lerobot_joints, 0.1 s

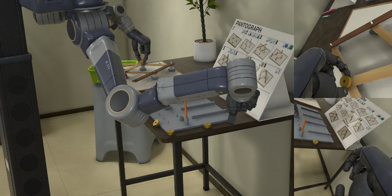R joints 87 59 -43 58 93 -109 -73, 359 -522 134, 6 30 -95, 70 67 26, 16, tips 18 25 107, 17 68 108, 6 43 74, -10 40 66, -22 39 60. L joints 68 79 -94 57 118 -63 -68, 537 428 67, 0 0 -100, -68 73 0, 5, tips 6 -33 125, 25 -62 126, 6 -44 69, -10 -41 62, -22 -41 56. Torso joints 503. Base. Camera -366 -1539 629, 40 86 -33, 90 -44 -6
{"right_j1.pos": 86.6, "right_j2.pos": 59.2, "right_j3.pos": -43.5, "right_j4.pos": 58.1, "right_j5.pos": 93.0, "right_j6.pos": -109.4, "right_j7.pos": -73.3, "right_grip.pos": 16, "right_thumb_x.pos": 17.6, "right_thumb_y.pos": 25.0, "right_thumb_z.pos": 106.7, "right_index_x.pos": 17.3, "right_index_y.pos": 68.3, "right_index_z.pos": 108.3, "right_middle_x.pos": 5.7, "right_middle_y.pos": 43.2, "right_middle_z.pos": 74.3, "right_ring_x.pos": -9.8, "right_ring_y.pos": 39.8, "right_ring_z.pos": 65.6, "right_little_x.pos": -21.7, "right_little_y.pos": 38.6, "right_little_z.pos": 60.0, "left_j1.pos": 67.9, "left_j2.pos": 79.5, "left_j3.pos": -94.0, "left_j4.pos": 57.3, "left_j5.pos": 117.6, "left_j6.pos": -63.0, "left_j7.pos": -67.9, "left_grip.pos": 5, "left_thumb_x.pos": 5.7, "left_thumb_y.pos": -33.0, "left_thumb_z.pos": 124.8, "left_index_x.pos": 24.8, "left_index_y.pos": -62.0, "left_index_z.pos": 125.8, "left_middle_x.pos": 6.3, "left_middle_y.pos": -44.4, "left_middle_z.pos": 69.3, "left_ring_x.pos": -10.2, "left_ring_y.pos": -41.5, "left_ring_z.pos": 61.6, "left_little_x.pos": -21.5, "left_little_y.pos": -40.9, "left_little_z.pos": 55.7, "t1.pos": 502.6, "forward.pos": 0.0, "left.pos": 0.0, "turn_left.pos": 0.0}

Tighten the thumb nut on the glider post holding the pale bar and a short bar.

{"right_j1.pos": 86.6, "right_j2.pos": 59.2, "right_j3.pos": -43.5, "right_j4.pos": 58.1, "right_j5.pos": 93.0, "right_j6.pos": -109.4, "right_j7.pos": -73.3, "right_grip.pos": 17, "right_thumb_x.pos": 17.6, "right_thumb_y.pos": 24.9, "right_thumb_z.pos": 106.7, "right_index_x.pos": 17.3, "right_index_y.pos": 68.3, "right_index_z.pos": 108.2, "right_middle_x.pos": 5.7, "right_middle_y.pos": 43.2, "right_middle_z.pos": 74.4, "right_ring_x.pos": -9.9, "right_ring_y.pos": 39.7, "right_ring_z.pos": 64.9, "right_little_x.pos": -21.2, "right_little_y.pos": 39.3, "right_little_z.pos": 59.6, "left_j1.pos": 67.8, "left_j2.pos": 79.4, "left_j3.pos": -94.0, "left_j4.pos": 57.1, "left_j5.pos": 117.6, "left_j6.pos": -63.1, "left_j7.pos": -68.1, "left_grip.pos": 0, "left_thumb_x.pos": 1.7, "left_thumb_y.pos": -37.0, "left_thumb_z.pos": 123.9, "left_index_x.pos": 27.8, "left_index_y.pos": -58.0, "left_index_z.pos": 124.8, "left_middle_x.pos": 6.3, "left_middle_y.pos": -44.4, "left_middle_z.pos": 69.4, "left_ring_x.pos": -10.3, "left_ring_y.pos": -41.4, "left_ring_z.pos": 61.7, "left_little_x.pos": -21.1, "left_little_y.pos": -40.9, "left_little_z.pos": 55.8, "t1.pos": 502.6, "forward.pos": 0.0, "left.pos": 0.0, "turn_left.pos": 0.0}
